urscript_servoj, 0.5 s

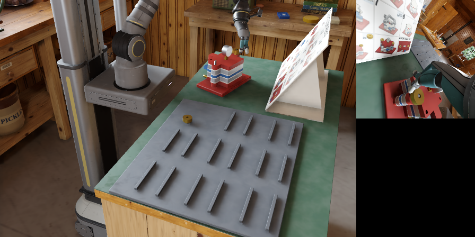R joints -73 34 -51 83 -11 80 100, 465 173 120, 0 0 -100, 32 -95 0, 0, tips 26 63 91, 15 22 95, 4 34 102. Torso joints 489. Base. Camera 728 -1112 657, -32 77 -55, 92 38 -1
servoj([-1.2662, 0.5931, -0.8843, 1.4440, -0.1981, 1.3912, 1.7481])
rq_move(255)
set_thumb([0.026, 0.063, 0.091])
set_index([0.015, 0.022, 0.095])
set_middle([0.004, 0.034, 0.102])
set_torso([0.489])
set_base([0.000, 0.000, 0.0000])

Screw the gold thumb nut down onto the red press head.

servoj([-1.2700, 0.5875, -0.8856, 1.4450, -0.2002, 1.3988, 1.7465])
set_thumb([0.018, 0.069, 0.086])
set_index([0.014, 0.018, 0.092])
set_middle([0.004, 0.028, 0.097])
set_base([0.000, 0.000, 0.0001])
